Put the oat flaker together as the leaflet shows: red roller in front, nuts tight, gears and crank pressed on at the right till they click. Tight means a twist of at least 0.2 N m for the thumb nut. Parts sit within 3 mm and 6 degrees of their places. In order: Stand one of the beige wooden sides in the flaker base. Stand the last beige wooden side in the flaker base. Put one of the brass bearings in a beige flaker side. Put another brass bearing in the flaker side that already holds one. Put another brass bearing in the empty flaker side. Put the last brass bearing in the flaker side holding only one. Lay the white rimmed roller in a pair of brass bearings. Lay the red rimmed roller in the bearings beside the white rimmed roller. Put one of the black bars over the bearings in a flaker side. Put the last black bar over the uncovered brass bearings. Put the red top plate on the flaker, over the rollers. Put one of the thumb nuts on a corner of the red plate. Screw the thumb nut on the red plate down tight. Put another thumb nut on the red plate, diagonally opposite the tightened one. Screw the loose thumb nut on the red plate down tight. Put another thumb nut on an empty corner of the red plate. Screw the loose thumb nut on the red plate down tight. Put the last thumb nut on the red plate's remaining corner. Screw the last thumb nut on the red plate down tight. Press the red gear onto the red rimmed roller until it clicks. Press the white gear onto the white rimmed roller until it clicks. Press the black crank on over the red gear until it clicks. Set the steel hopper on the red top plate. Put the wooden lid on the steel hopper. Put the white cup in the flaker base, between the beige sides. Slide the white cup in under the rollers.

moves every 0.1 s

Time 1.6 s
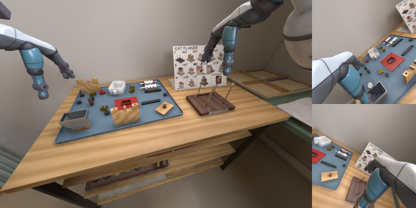C539 R555536352500600500489500599119t521487652i530630654m506630655e642554298 L414546333500600500511500401119t521514652i530370654m506370654e349572262

hold
R502500502
R505501504501501500500e507495493
R511501509502502500500e513490487
R516501514503503499500e517487482
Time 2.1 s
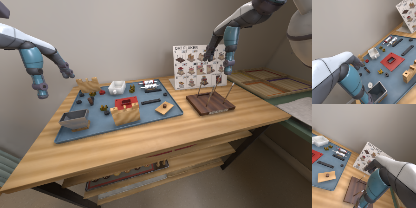C539 R558536355501600502491498600119t521487652i530630654m506630655e645552296 L414546333500600500511500401119t521514652i530370654m506370654e349571262

R522500520505504499500e519486478
R526501523506505499500
R529502525506505499500
R529503528506505499500
R529502528507506499500
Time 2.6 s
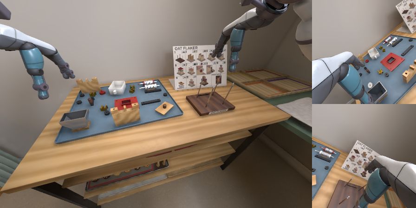C539 R572537368503599511499489599119t521486652i530630654m506630655e652550287 L414547333500600500511500401119t521514652i530370654m506370654e349572262

R529502527507506499500
R529502526507506499500
R529502527506506499500
R530503528506505499500
R531504529507505498500
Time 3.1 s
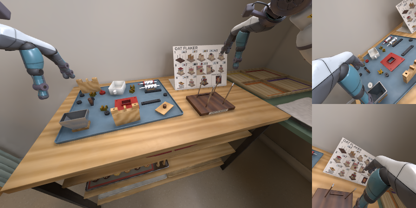C539 R588538383506598521509479597119t521486652i530630654m506630655e655551282 L414546333500600500511500401119t521514652i530370654m506370654e349572262

R531503528507506498500
R529502527507506499500
R528502527507505499500
R529502526507505498500
R526501524506505498500
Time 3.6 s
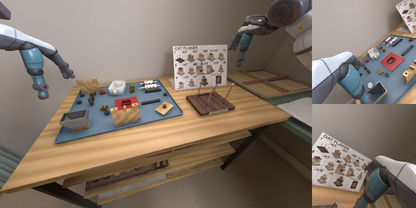C539 R604539398511595531518468593119t521486652i530630654m506630655e657553279 L414546333500600500511500401119t521514652i530370654m506370654e349572262

R521501521505505499500
R515501517504504499500
R510501512503502499500
R505500506
R503500502
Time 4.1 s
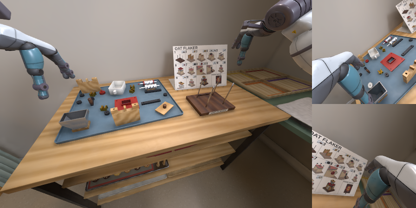C539 R610539405513593534521463591119t521486652i530630654m506630655e656554280 L414546333500600500511500401119t521514652i530370654m506370654e349572262

R501500500501501500500
hold
hold
hold
R499500498499499500500
R498500495498498501500
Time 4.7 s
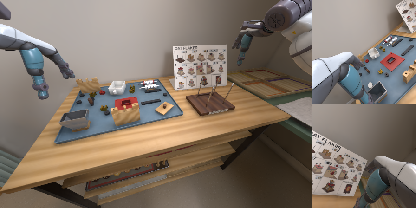C539 R610539405514593535522463590119t521486652i530630654m506630655e657554280 L414546333500600500511500401119t521514652i530370654m506370654e349572262

R497501490496496501500
R495502486493495501500
R493503482491494502500
R492503480490493503500e504493495
R492503479489492503500
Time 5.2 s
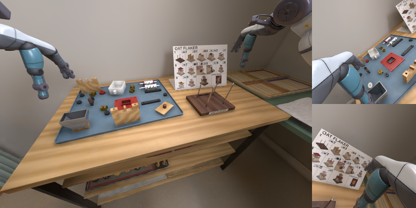C539 R607540396508597524514475596119t521486652i530630654m506630655e658551277 L414546333500600500511500401119t521514652i530370654m506370654e349572262

R491502479489492503500
R491503479489492503500
R492504480489492503500
R494504482490493503500
R495503485492494502500
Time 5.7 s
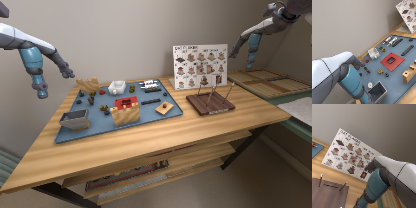C539 R602542385501600506500494600119t521486652i530630654m506630655e659550276 L414546333500600500511500401119t521514652i530370654m506370654e349571262

R497501490494496501500
R498500494496497501500
R498500498
hold
R500501500
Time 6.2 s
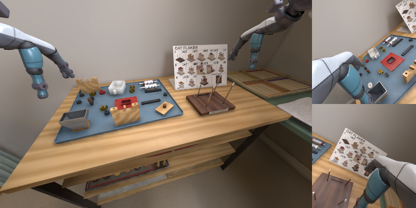C539 R601542381500600500496500600119t521486652i530630654m506630655e659549277 L414546333500600500511500401119t521514652i530370654m506370654e349571262

hold
hold
hold
L498500505e498495497
L496501511500499500500t500494502i500504501m500502500e495491494
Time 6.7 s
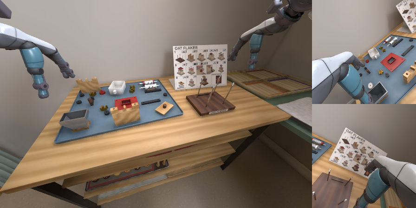C539 R601543381500600500496500600119t521486652i530630654m506630655e659550276 L414546335500600500511500401119t521513652i530371654m506370654e349571262

L492501518t500499500i500501500m500501500e491483491
R500500500 L489502525500498500500t500496501i500503501m500505500e489478489
L486501534t500496500i500505500m500505500e489472490
L484501540501497500500t500493501i500507501m500505500e492472494
L483502541501497500500t500494500i500504500m500505500e498483503
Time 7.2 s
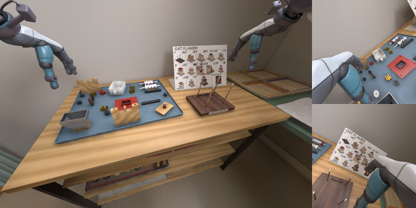C539 R601543382500600500496500600119t521486652i530630654m506630655e659550276 L407548351499600499516499401107t522505653i530379655m506376654e345560259

L484502541501497499500t500495500i500504500m500505500
L484503542501497499500t500496500m500505500
L485503542502497500500t500496500i500503500m500505500
L485503540502497501500t500496500i500503500m500505500
L485503539501497501500t500495500i500503500m500505500e511498516
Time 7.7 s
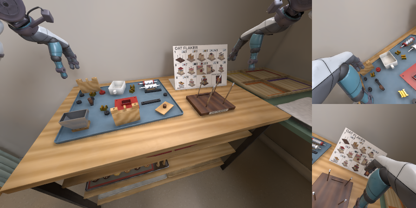C539 R601543381500600500496500600119t521486652i530630654m506630655e659549277 L399548372500600499521499402094t522498653i530384655m506384654e349558268

L485506540501497500500t500496500i500503500m500505500
L485509540501497500500t500496500i500504500m500505500
L485512540501497501500t500496500m500505500
L486512540502497501500t500496500i500504500m500505500
L487514540502497501500t500496500i500503500m500505500
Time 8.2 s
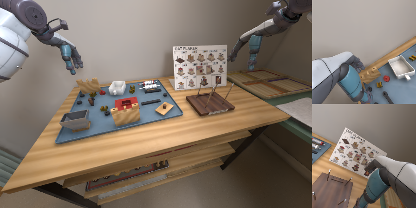C539 R601544382500600500496500600119t521486652i530630654m506630655e659550276 L391555393501600499526499403082t522492653i530389655m506392654e356559277

L487517539501497501500t500496500i500505500m500505500e513501517
L489516534501498501500t500496500i500507500m500505500
L491515528501498501500t499496500i500504500m500505500
L494510520t500496500i500503500m500505500
L496507513t500496500i500504500m500504500
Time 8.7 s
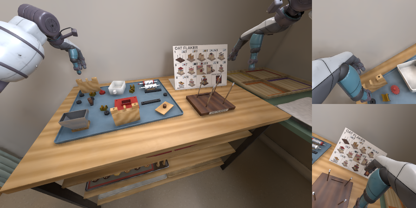C539 R601543381500600500496500600119t521486652i530630654m506630655e659549276 L386561407500600499529499404069t522487653i530396655m506399654e363558285

L498503506502499500500t500496500
Lt500497500i500504500
Lt500496500m500502500
Lt500489499i500507499m500505499
Lt500499500i500501500m500501500
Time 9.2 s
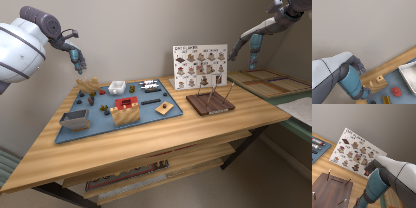C539 R601543381500600500496500600119t521486652i530630654m506630655e659549276 L385561409500600500530500405054t522478653i529403654m506404654e363559285

R498500500500500501500 Lt500502500m500499500
R494501501500500502500
R488502501500499504500 Lt500503500
R482503502500498506500e498500503 Lm500499500
R476503502500498508500
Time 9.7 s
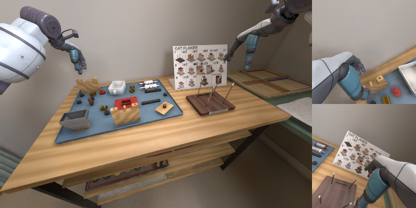C539 R595544382493600500494500600119t521486652i530630654m506630655e658550277 L385562409500600500530500405061t521482653i529401655m506402654e363559285

R469503502500498510500e497501504
R462504501500498512500
R456503500499497515500e497502505
R452503498498497518500e497502505
R447500497497498520500e496502506
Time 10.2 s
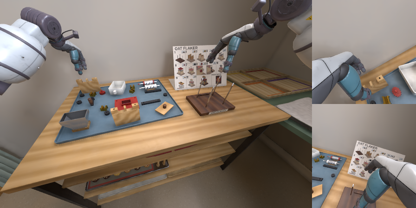C539 R572545382468595497490500599119t521486652i530630654m506630655e656552280 L385562409500600500530500405061t521483653i529401655m506401654e363559285

R442499493495498522500e495503507
R438497490493497525500e495504508
R436494487491497527500e494506508
R435491484488498529500e493506509
R435486481485499530500e493505509
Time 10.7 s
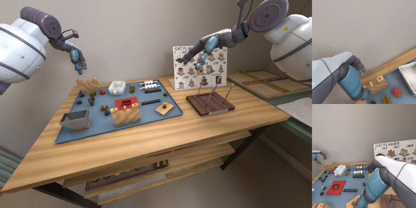C539 R537541374430569481484511598119t521486652i530630654m506630655e653554285 L385562409500600500530500405061t521483653i529401655m506401654e363559285

R436484478481499531500e492507510
R438479477478500533500e492507510
R442477477474500533500e492507510
R447475479470500533500e491508511
R453472482466500533500e489508512
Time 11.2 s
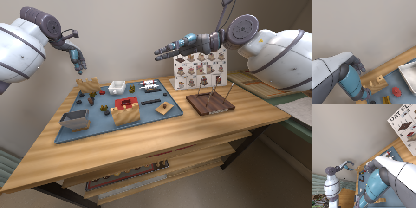C539 R505526362408508463469541586119t521486652i530630654m506630655e648556292 L385562409500600500530500405061t521483653i529401655m506401654e363559285

R458474486462501533500e489509511
R464475491459501532500e489509511
R468480497456501531500e488509512
R473487504452501529500
R476495510449501527500e486509513
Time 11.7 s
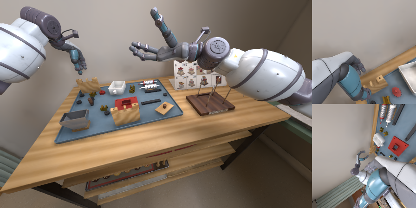C539 R488512361423437489439568540119t521486652i530630654m506630655e641561298 L385562409500600500530500405061t521483653i529401655m506401654e363559285

R479505515447501526500
R480514517446501524500
R479520514445500522500
R477519507445498520500
R475517503446496519500
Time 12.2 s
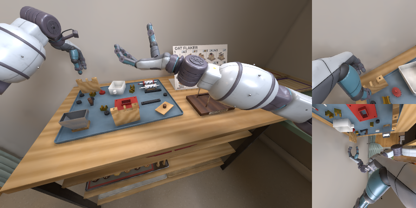C539 R478520370451436559413544477119t521486652i530630654m506630654e633564305 L385562409500600500530500405061t521483653i529401655m506401654e363559285

R477514505448498518500
R481513510451501516500
R484511512454503515500e481484517
R486513510456505514500e482481516
R486515505458506514500e482480516
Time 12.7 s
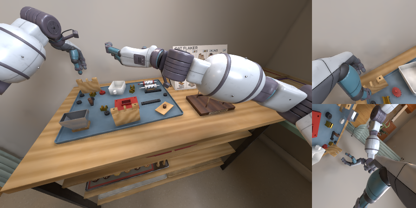C539 R469530377466494594407489466119t521486652i530630654m506630654e622558315 L385562409500600500530500405061t521483653i529401655m506401654e363559285

R485518500459507513500e481480515
R486518496460508512500e481480514
R487518492461509511500e481479513
R488520488462510510500e482480512
R490518485465511509500e482479510
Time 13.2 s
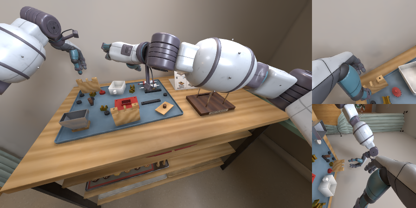C539 R463543373476553581410456502119t521486652i530630654m506630654e612549322 L385562409500600500530500405061t521483653i529401655m506401654e363559285

R491518483467512508500e482479510
R493518481469514507500e482479509
R494516480471515505500e482480509
R496513480473515504500e483479507
R498514479475515503500e484482506
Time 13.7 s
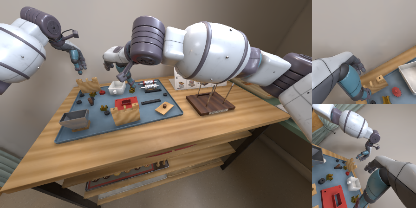C539 R460553361486587548422460549119t521486652i530630654m506630654e603539326 L385562409500600500530500405061t521483653i529401655m506401654e363559285

R499511479478515502500e485481505
R501511480480515501500e485483505
R502509481483515500500e486483504
R502508482485514499500e486485504
R503504483487514499500e487484503
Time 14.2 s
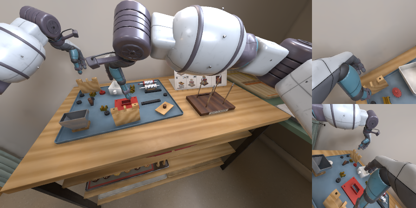C539 R461559349493598520440480577119t521486652i530630654m506630654e596529328 L385561409500600500530500405061t521483653i529401655m506401654e363558285

R504506484488513499500e488487502
R504503487490512499500
R504504487491511498500e490490502
R504504488492509498500
R503501491494508498500e492490501
